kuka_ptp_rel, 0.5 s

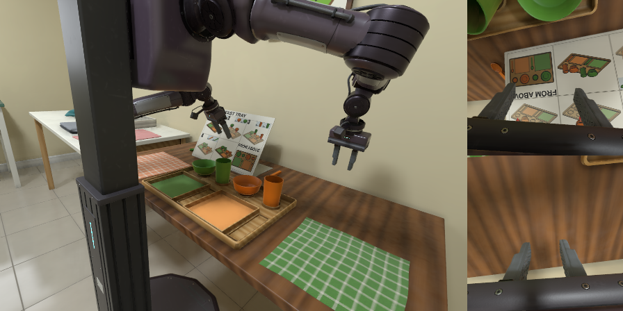R joints 33 73 -42 95 -70 -14 102, 474 -415 176, 22 6 -97, 0 100 6, 40. L joints -14 13 -19 128 -26 -79 33, 413 84 190, 47 -16 -87, 31 95 0, 82. Torso joints 843. Base. Camera -315 -597 415, 73 61 -31, 66 -75 7

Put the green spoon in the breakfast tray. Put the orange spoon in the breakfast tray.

R: PTP_REL {A1 4.72, A2 -6.47, A3 -3.55, A4 -2.09, A5 -2.53, A6 -2.56, A7 2.61}
R: GRIP(38.7)
L: PTP_REL {A1 -5.77, A2 -17.60, A3 19.73, A4 1.51, A5 -7.59, A6 -2.05, A7 -16.78}
